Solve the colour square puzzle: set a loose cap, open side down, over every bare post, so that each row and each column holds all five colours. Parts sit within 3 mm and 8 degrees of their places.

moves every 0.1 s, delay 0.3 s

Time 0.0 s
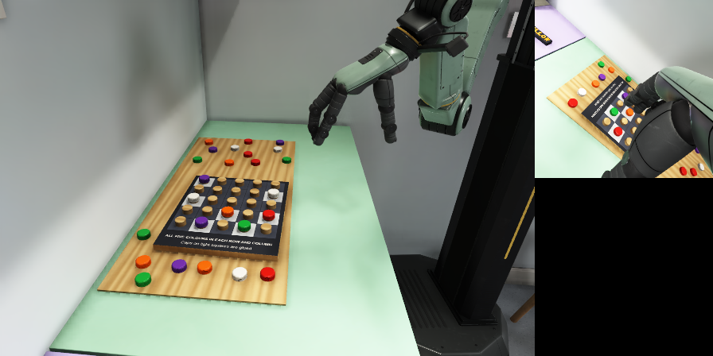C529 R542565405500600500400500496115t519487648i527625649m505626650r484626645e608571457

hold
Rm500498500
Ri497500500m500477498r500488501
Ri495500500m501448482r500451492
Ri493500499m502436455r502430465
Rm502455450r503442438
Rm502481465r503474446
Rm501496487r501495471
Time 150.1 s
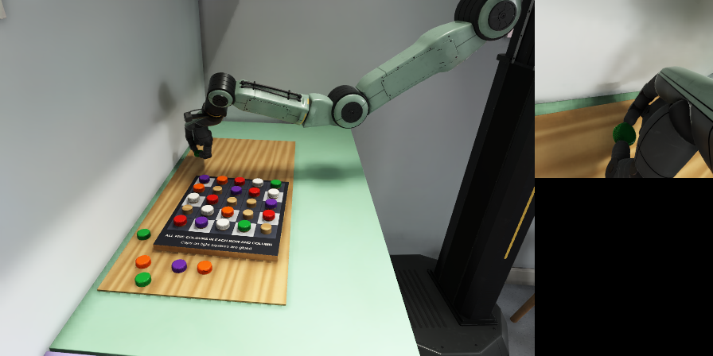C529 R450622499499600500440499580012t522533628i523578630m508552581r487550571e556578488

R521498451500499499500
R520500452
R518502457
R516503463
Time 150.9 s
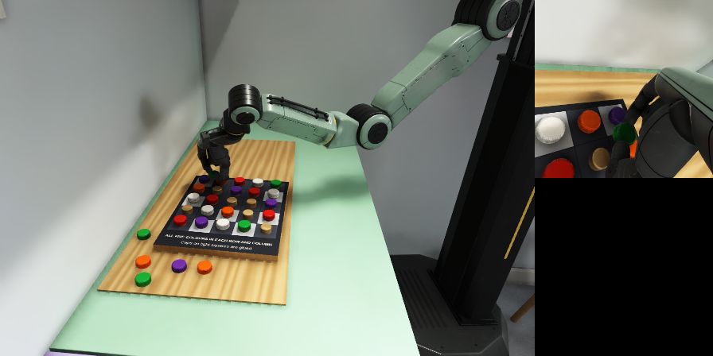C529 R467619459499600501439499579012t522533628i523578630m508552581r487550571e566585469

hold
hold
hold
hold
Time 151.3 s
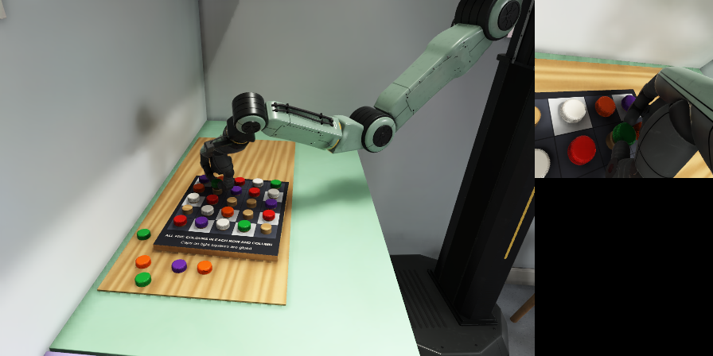C529 R469622454500600500439499579012t522533628i523578630m508552581r487550571e568586465

R500501499
R500503499
R500505500
R500506500
R500506500
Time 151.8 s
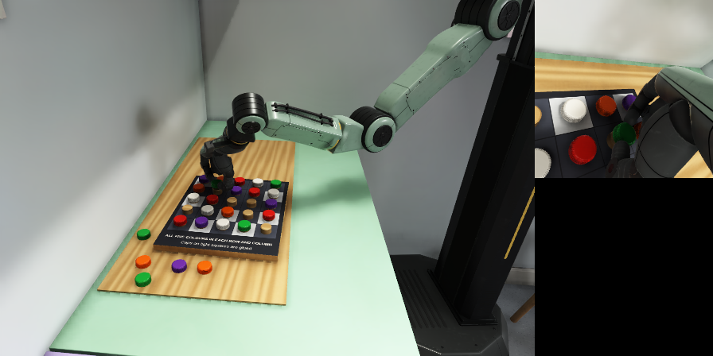C529 R469622454500600500439500579012t522533628i523578630m508552581r487550571e568586466

R500506500
R500506500
R500506500
hold
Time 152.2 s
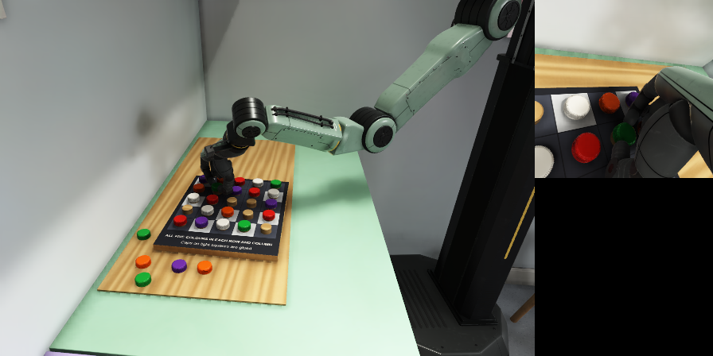C529 R469625454500600500439500579012t522533628i523578630m508552581r487550571e568586466

hold
Rt500501500i500497499
Rt500501500i500499500
Rt500499500i500501500
hold
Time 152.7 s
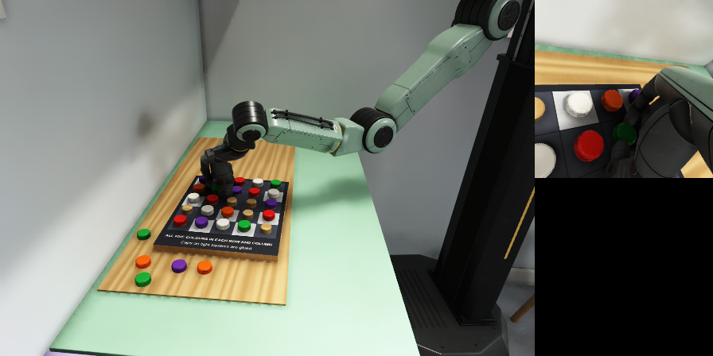C529 R469626454499600500439500579013t522533629i523579630m508552581r487550571e568587466

Rt500498500i500501500
Ri500501500
Rt500497500i500503500
Rt500497500
R500500500t500497500i500501500
Rt500497500
hold
R500498499t500497500
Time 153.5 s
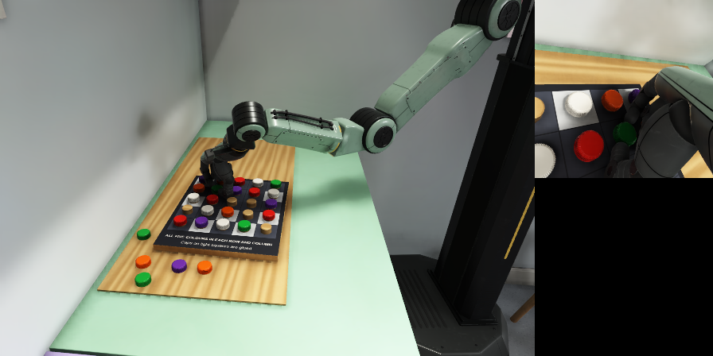C529 R469627454500600500439500579017t522531628i523581630m508552581r487550571e568587466

R500495499
R500490500
R501487502i499503500m500500502r500499502
R502487512500499500500t500500501m500500505r500499505
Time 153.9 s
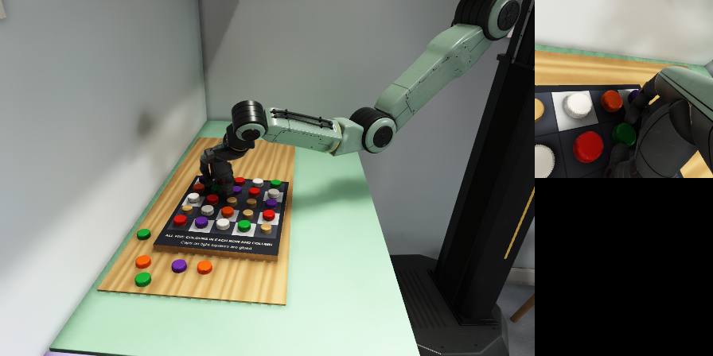C529 R469626454500600500439500579019t522529628i523581630m508552581r487550571e568587466

R503488524500498500500m500500507r500499506
R504486536500498500500r500500505
R506484543500497500500m500500503r500500503
R507484548500497500500m500500502r500500502
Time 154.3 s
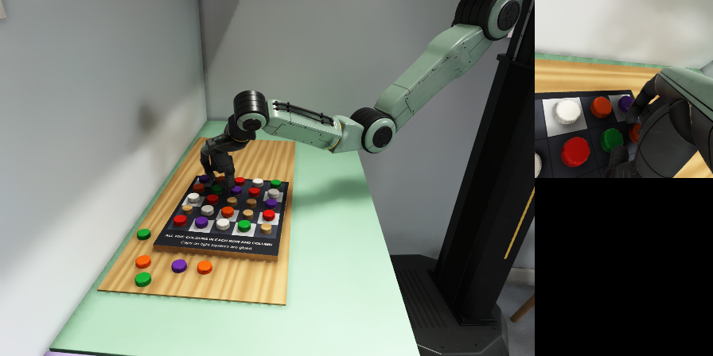C529 R469621456499600500438500579021t522527628i523583630m508552583r487549574e568587467

R507486549501497499500
R507488550501497499500
R507491551500497500500
R507494551500497500500
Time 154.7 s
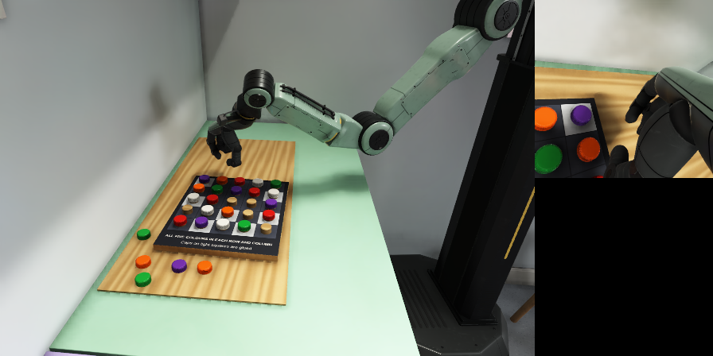C529 R472615474499600499435500576021t522528629i523584630m508552589r487549579e571593476

R506496551500497500500
R506498551501497500500
R507499552501497500500
R508500552500497499500
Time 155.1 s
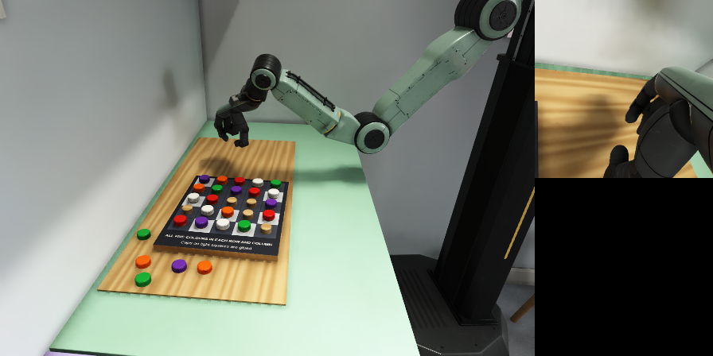C529 R475610500499600500431500572021t522528629i523584630m508552589r487549579e573597488

R507500551500498500500
R506500551500497500500
R507501551500497500500
R507500551500497500500
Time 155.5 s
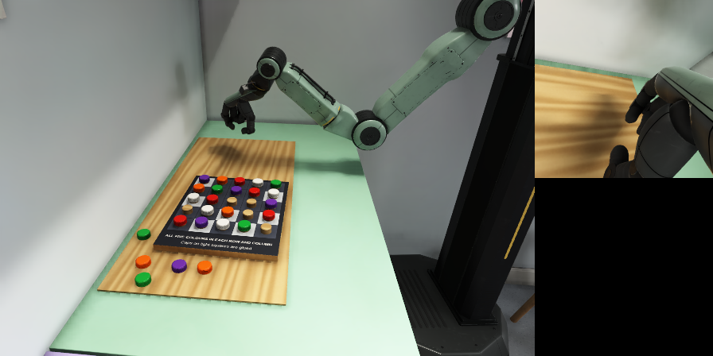C529 R479610523500600500427500568021t522528629i523584630m508552589r487549579e575600499

R507500550501497500500
R507499545501497501500
R506499539500497501500
R505500531500498500500
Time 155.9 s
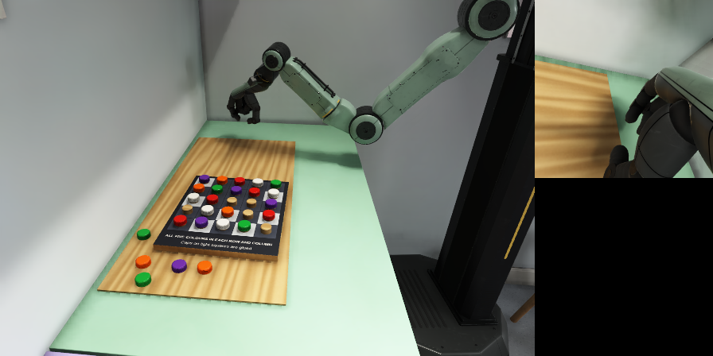C529 R482610546500600499424500565021t522528629i523584630m508552589r487549579e577600511

R503500524501498500500
R502500515
R502500508500499500500
R501500504
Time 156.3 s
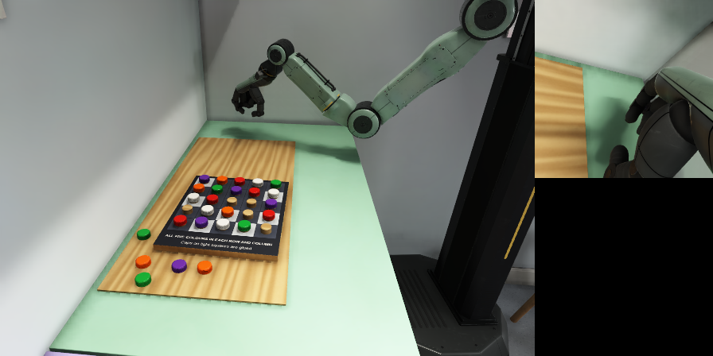C529 R484610560500600499421500562021t522528629i523584630m508552589r487549579e578599520

hold
hold
hold
B496500502
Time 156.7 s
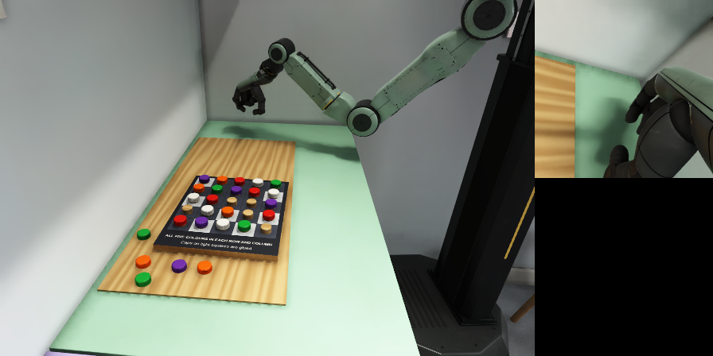C529 R485610565500600500420500560021t522528629i523584630m508552589r487549579e579598522

B485500508
B471500516
B463499521
B465499520
B474500513
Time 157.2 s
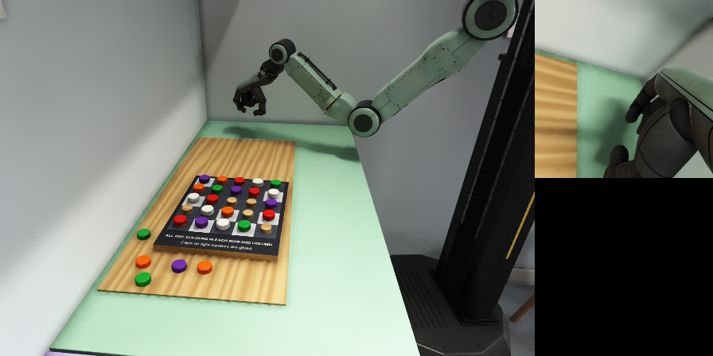C529 R486611564500600500420500559021t522528629i523584630m508552589r487549579e581598522

B488500505
hold
B500500501
B498500501
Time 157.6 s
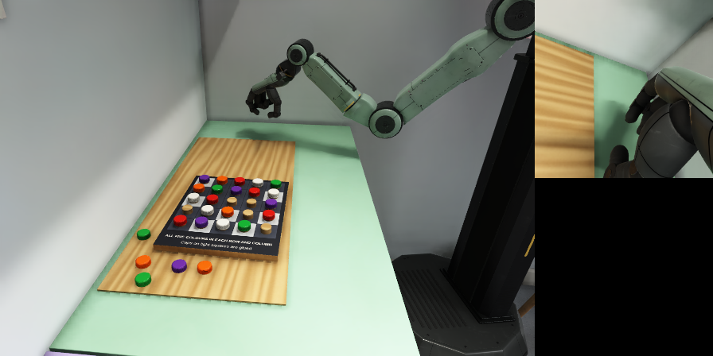C529 R499609555499600500416499555021t522528629i523584630m508552589r487549579e595598518

B497500502
B496500502
B495500503
B495500503
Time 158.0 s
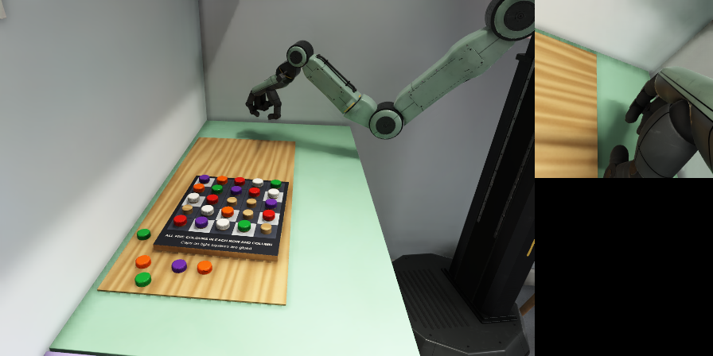C529 R498610554500600500416500555021t522528629i523584630m508552589r487549579e595598518

B494500504
B493500504
B492500504
B491500504
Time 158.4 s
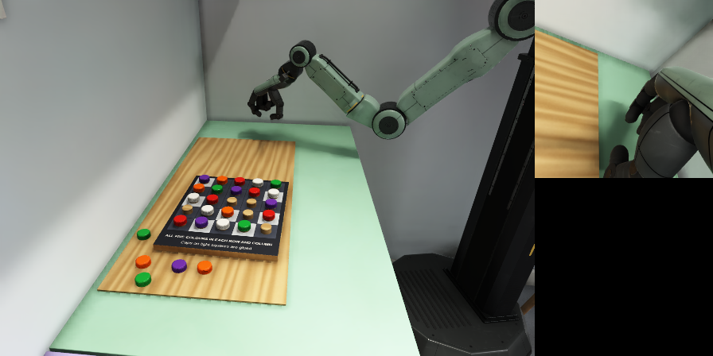C529 R500610554500600500416500554021t522528629i523584630m508552589r487549579e597598518

B491500505
B491500506
B490500506
B490500505
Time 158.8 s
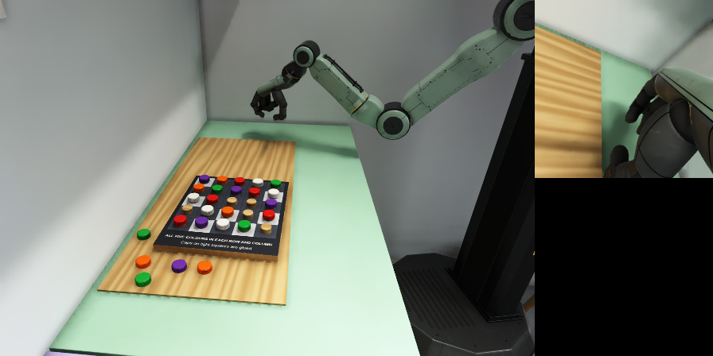C529 R503610552500600500415500553021t522528629i523584630m508552589r487549579e601598517

B490500505
B490500506
B489500506
B489500506
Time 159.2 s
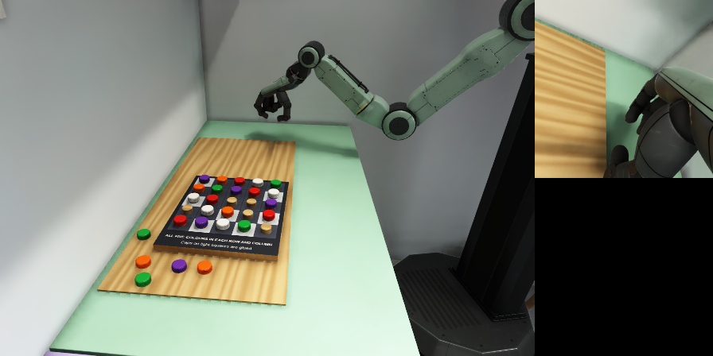C529 R506610549500600500414500551021t522528629i523584630m508552589r487549579e605598516

B490500506
B490500506
B490500505
B490500505
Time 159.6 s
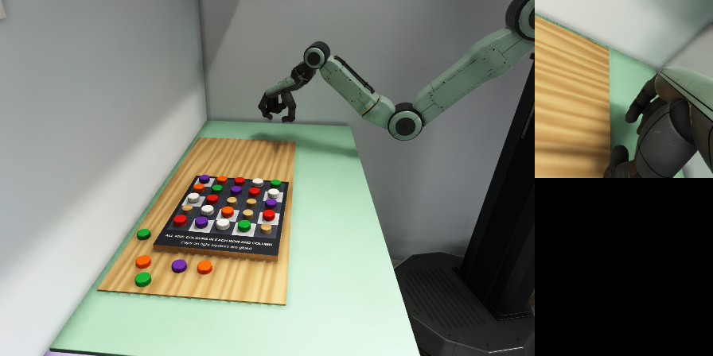C529 R510610547500600500413500550021t522528629i523584630m508552589r487549579e609598516

B491500505
B491500505
B492500504
B493500504
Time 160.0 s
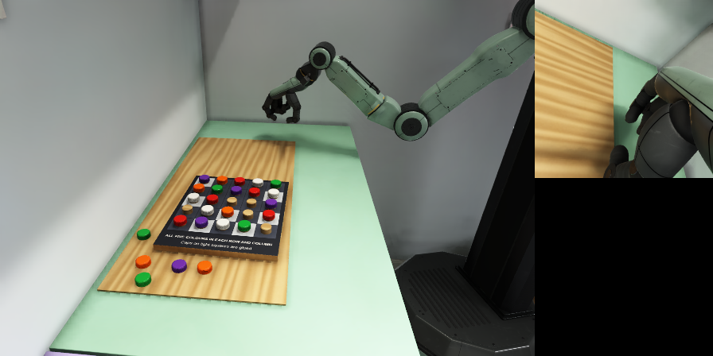C529 R513610545500600500413500549021t522528629i523584630m508552589r487549579e613598515

B493500504
B493500504
B494500503
B496500502
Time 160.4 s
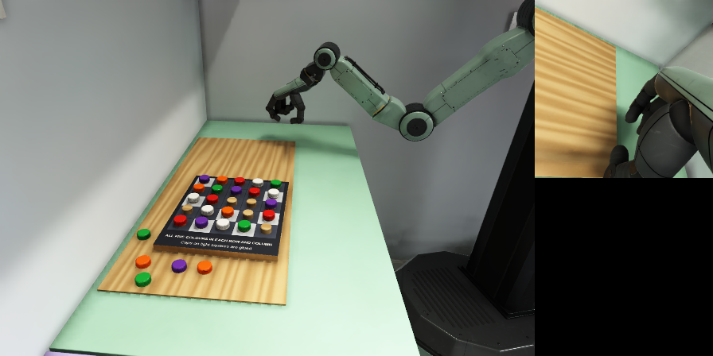C529 R517610543500600500412500547021t522528629i523584630m508552589r487549579e616598514

B497500502
B497500502
hold
hold
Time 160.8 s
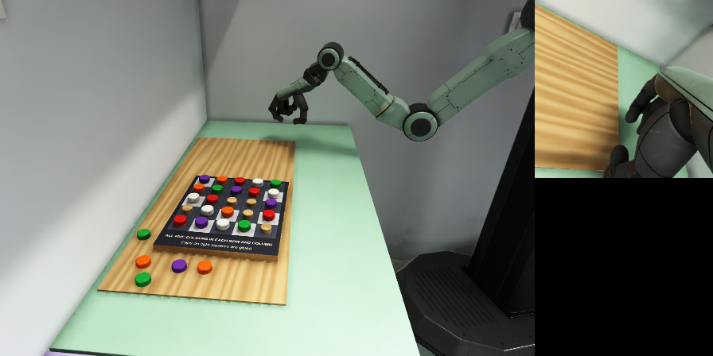C529 R519610541500600500411500546021t522528629i523584630m508552589r487549579e619598514

hold
hold
hold
hold
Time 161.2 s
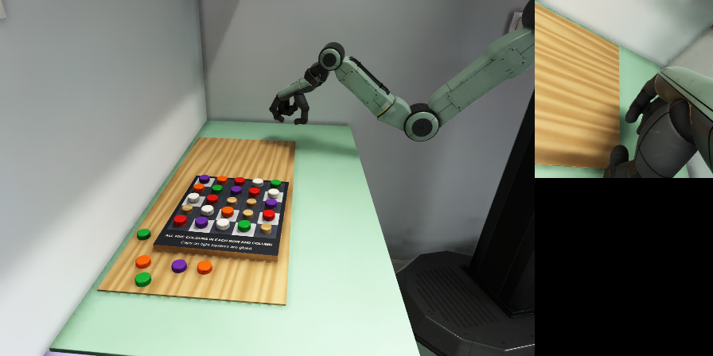C529 R520610541500600500411500546021t522528629i523584630m508552589r487549579e620598514

hold
hold
hold
hold
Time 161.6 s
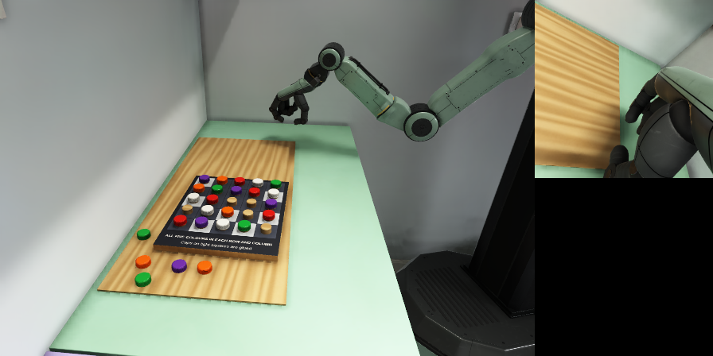C529 R520610541500600500411500546021t522528629i523584630m508552589r487549579e620598514

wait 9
B500500501
B500500504
B500500510
B500500515
B501500520
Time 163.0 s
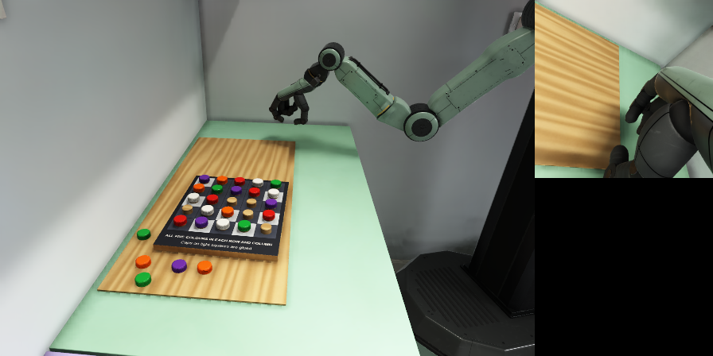C529 R519610541500600500411500546021t522528629i523584630m508552589r487549579e620598514

R500500499 B501500525
B501500531
R500500499 B501500535
B501500539
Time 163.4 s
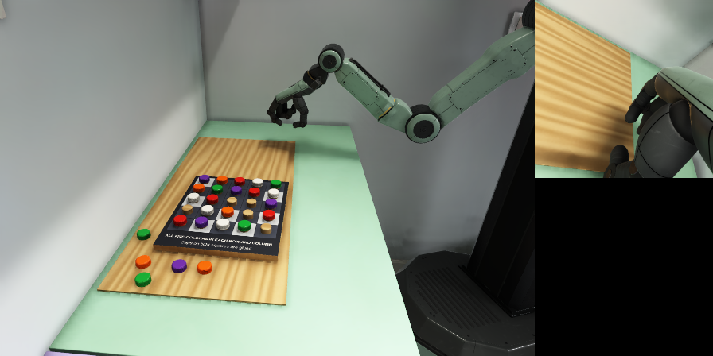C529 R518610531500600500409500541021t522528629i523584630m508552589r487549579e619598510

B501500543
B501500548
R500500499 B501500551
B501500554
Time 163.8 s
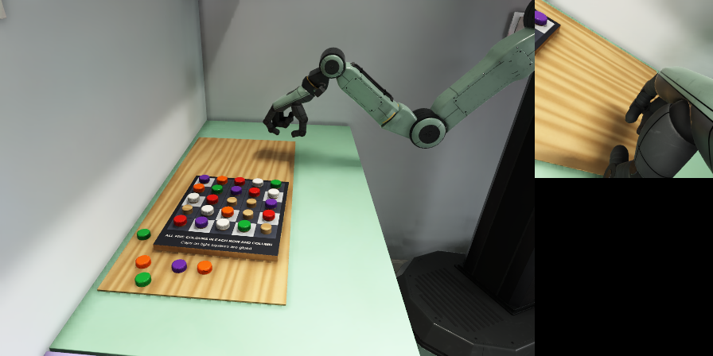C529 R515610509500600500405500531021t522528629i523584630m508552589r487549579e618598501

B501500558
B502500561
B502500563
B502500564
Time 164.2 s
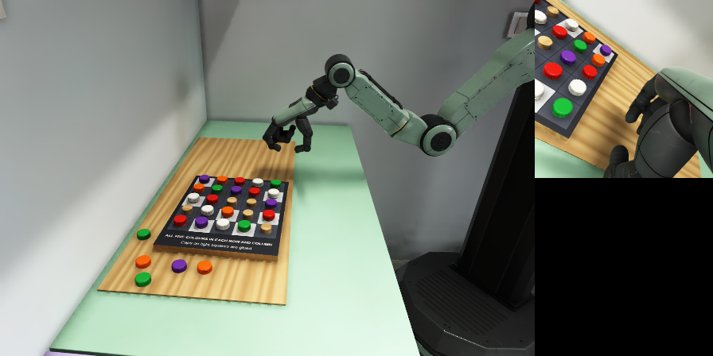C529 R516610478500600500401500515021t522528629i523584630m508552589r487549579e619598488

B501500566
R501499500 B501500567
B502500568
B502500569
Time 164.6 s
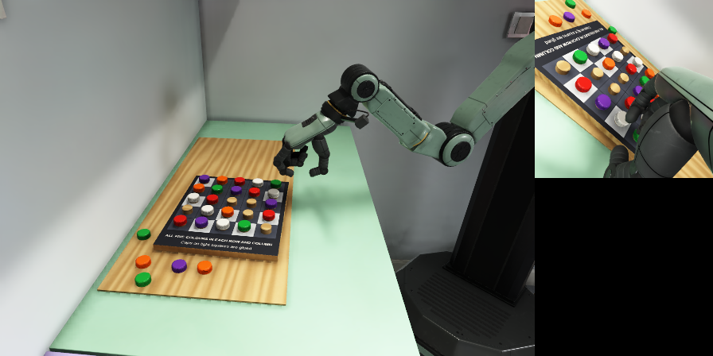C529 R524610442500600500400500495021t522528629i523584630m508552589r487549579e623598472

B502500569
B502500568
B502500568
R500500500 B501500567
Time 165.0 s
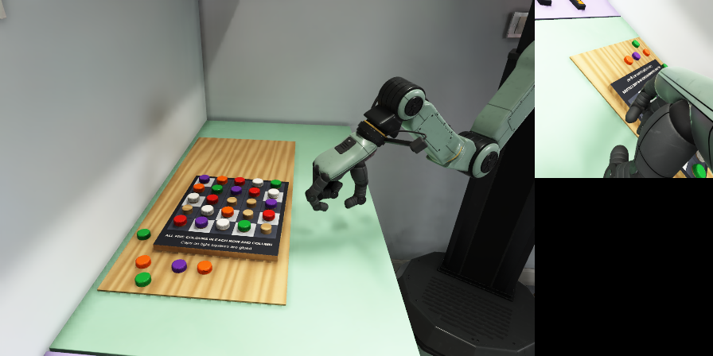C529 R541610405500600500404500474021t522528629i523584630m508552589r487549579e631598455

B501500565
B502500562
B502500560
B501500558
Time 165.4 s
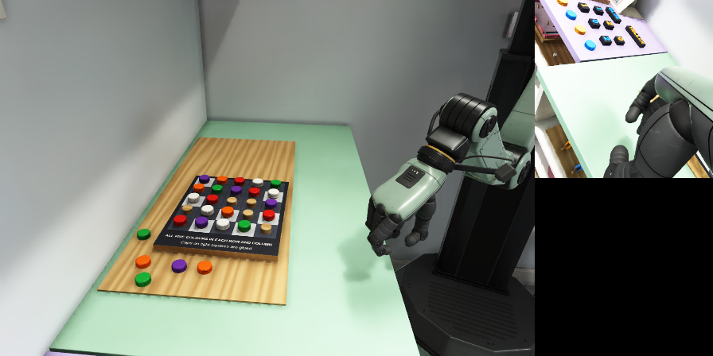C529 R564610373500600500411500454021t522528629i523584630m508552589r487549579e642598441

B501500554
B502500551
B502500548
R499500500 B501500544
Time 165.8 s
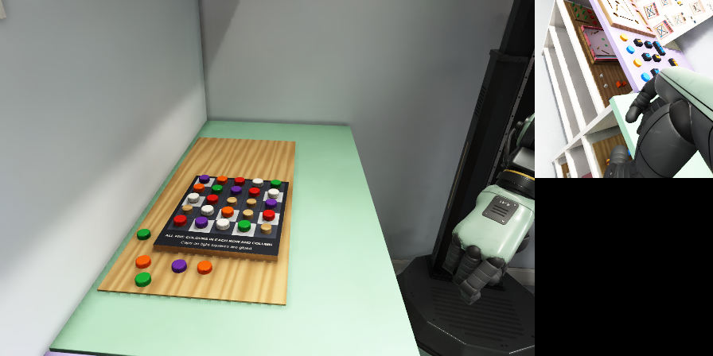C529 R590610349500600500421500439021t522528629i523584630m508552589r487549579e654598431

B501500539
B501500534
B501500530
B500500525
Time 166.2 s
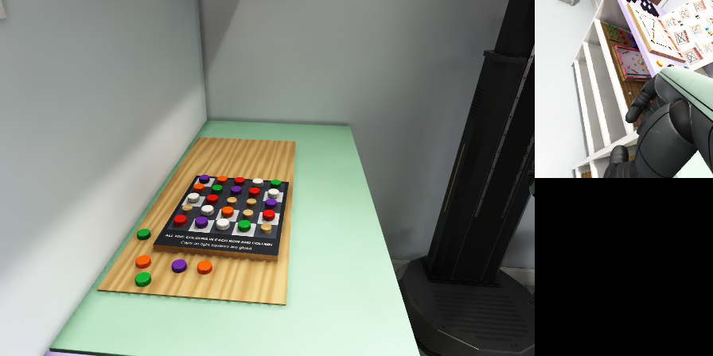C529 R613610335500600500431500428021t522528629i523584630m508552589r487549579e665598424

B500500521
R499500501 B500500515
B501500510
hold
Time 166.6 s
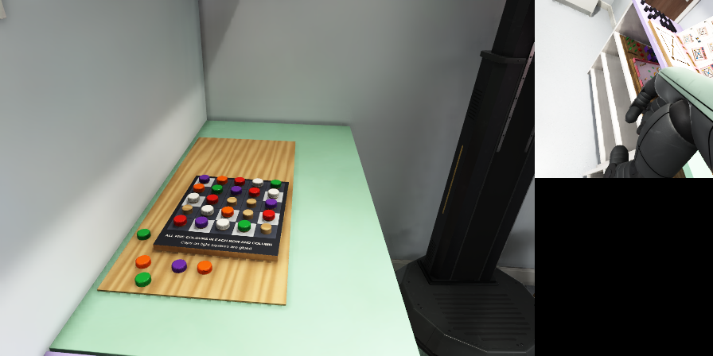C529 R627610327500600500437500422021t522528629i523584630m508552589r487549579e673598421

B501500499
B505500492
B510500485
B515500479
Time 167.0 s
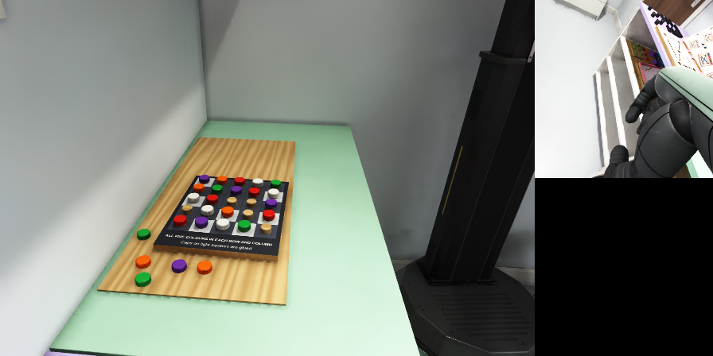C529 R632610325500600500439500420021t522528629i523584630m508552589r487549579e675598420

R499501499 B519500473
B523499467
R499500501 B527499461
B531499457
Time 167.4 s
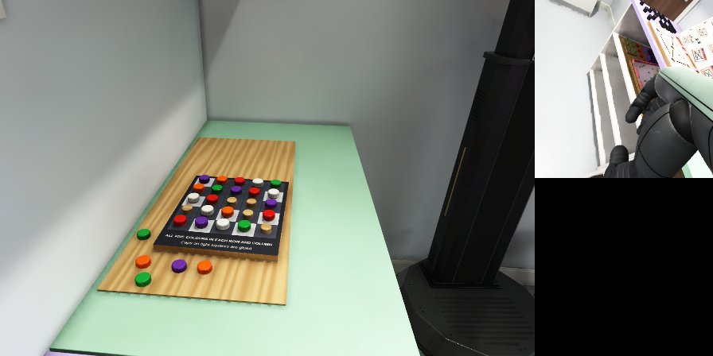C529 R625610325500600500436500423021t522528629i523584630m508552589r487549579e672598417

R499501499 B535499452
B538498447
B541498443
R499500501 B543498440
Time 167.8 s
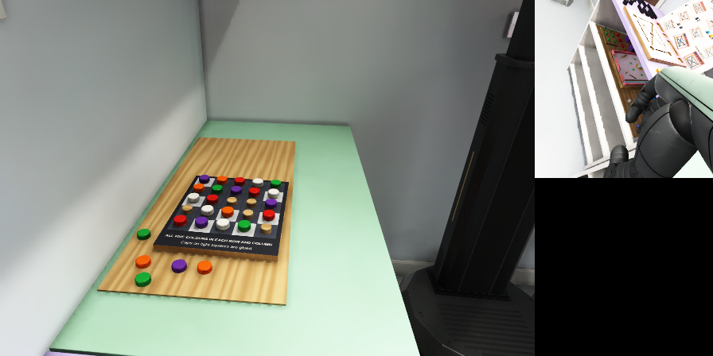C529 R601610323500600500426500432021t522528629i523584630m508552589r487549579e662598409

B545497437
B546497435
B547497436
B548497434
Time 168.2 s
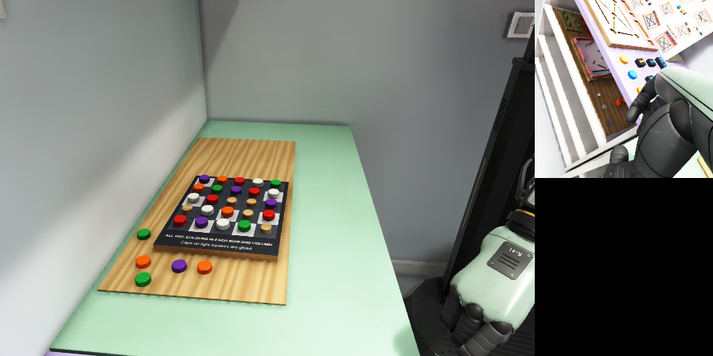C529 R570610325500600500415500447021t522528629i523584630m508552589r487549579e646598399

B548497434
B547497434
B546497435
B545497437
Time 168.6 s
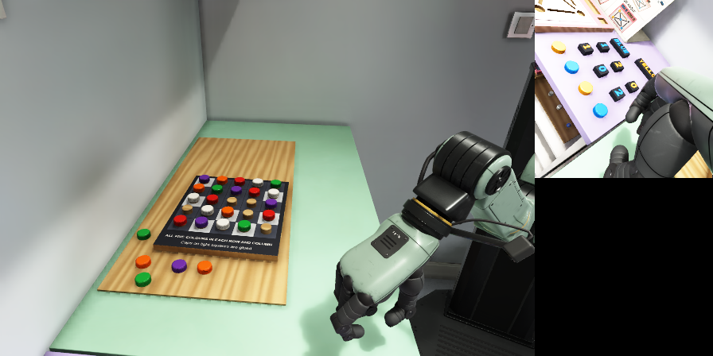C529 R535610334500600500406500465021t522528629i523584630m508552589r487549579e625598391

B544497440
B541497443
B539498447
B536498452
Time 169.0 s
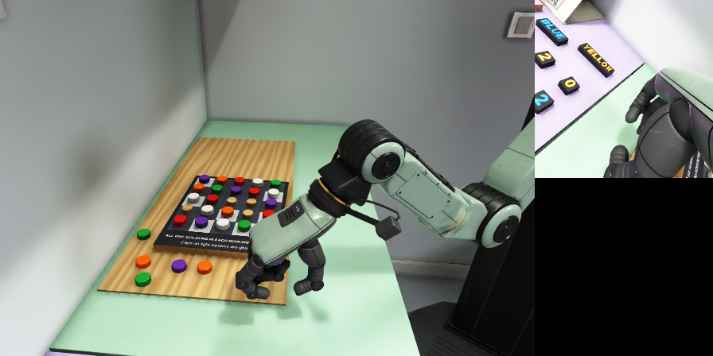C529 R504610351500600500401500485021t522528629i523584630m508552589r487549579e603598388

B532498455
B528498460
R501499500 B525499467
B521499473
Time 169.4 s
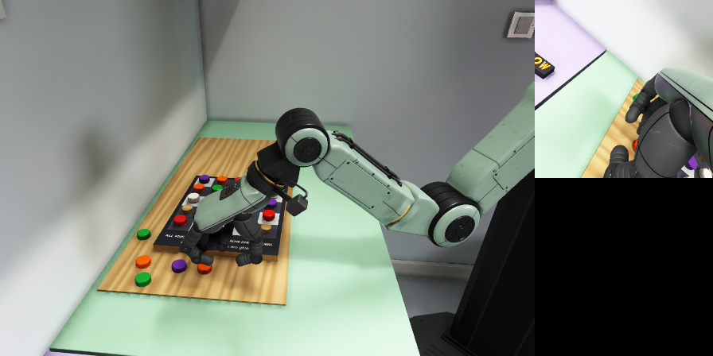C529 R481610368500600500400500502021t522528629i523584630m508552589r487549579e585598388

B516499478
R501500499 B511499483
R501499499 B507499489
hold
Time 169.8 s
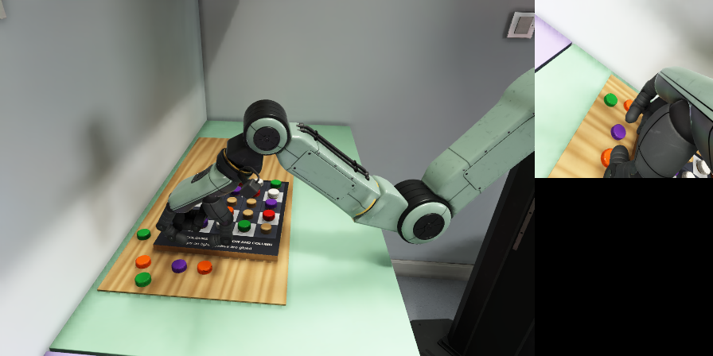C529 R469610380500600500401500511021t522528629i523584630m508552589r487549579e573598390

hold
hold
hold
hold
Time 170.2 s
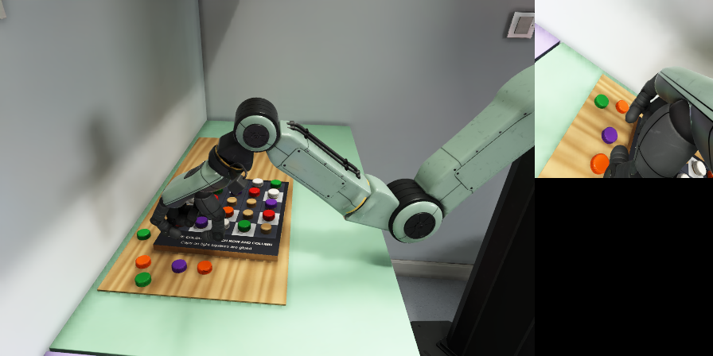C529 R466610382500600500401500514021t522528629i523584630m508552589r487549579e569598391

hold
hold
B500500500
R496500499500503500500
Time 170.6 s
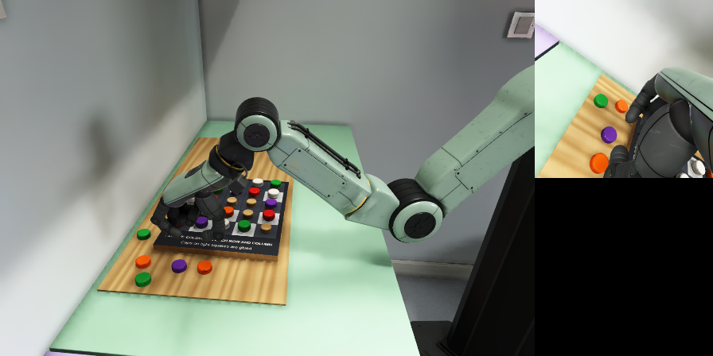C529 R466610383500600500401500514021t522528629i523584630m508552589r487549579e570598391

R489500497500506500500
R480500494500508500500
R471502493500511500500
R466507492500512500500
R465512492500511501500
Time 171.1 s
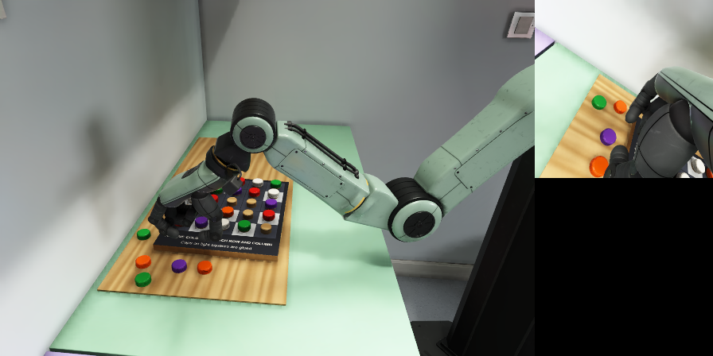C529 R464610382500600500402500518021t522528629i523584630m508552589r487549579e568597390

R470518493501511501500
R476524494501512501500
R485524495500511502500
R492521497500510502500
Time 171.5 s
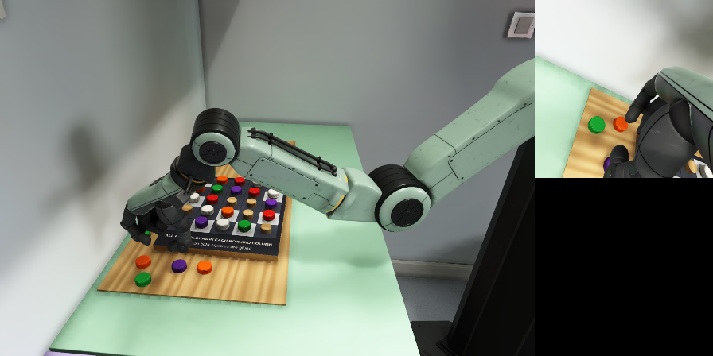C529 R450613379501600499406501535021t522528629i523584630m508552589r487549579e559587385

R497516499500508501500
R499510499500505501500
R500505500
R500502500500501501500
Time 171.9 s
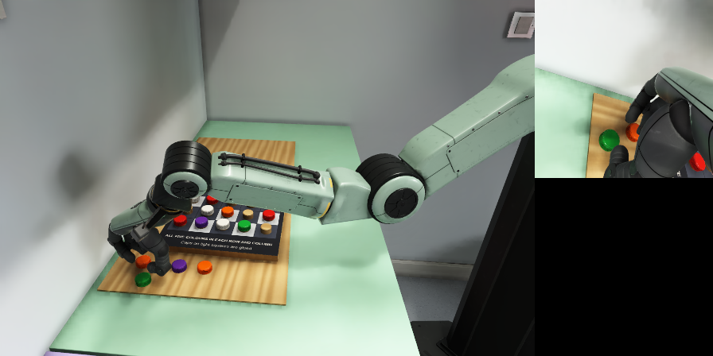C529 R443623377501600500413501550021t522528629i523584630m508552589r487549579e554581382

R500500500
hold
hold
R500504500
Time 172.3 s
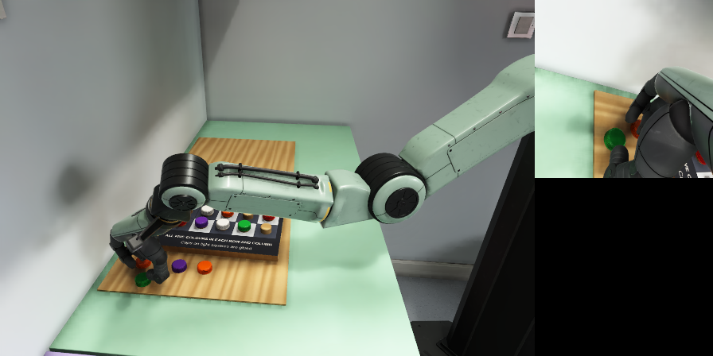C529 R442626377499600500416500554021t522528629i523584630m508552589r487549579e554580381

R500509500
R500512500
R500512499t500501500i500499500
R500509499t500505500i501496500
